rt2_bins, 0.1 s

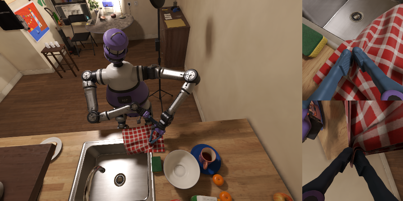R 382 247 56, 44 70 -56, -54 -29 -79, 2. L 531 208 58, 51 -58 -64, -71 -70 6, 2. Camera 925 241 1004, -63 -1 -78, 6 100 -6

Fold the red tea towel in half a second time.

0 128 129 127 128 128 128 255 129 130 126 124 137 141 255
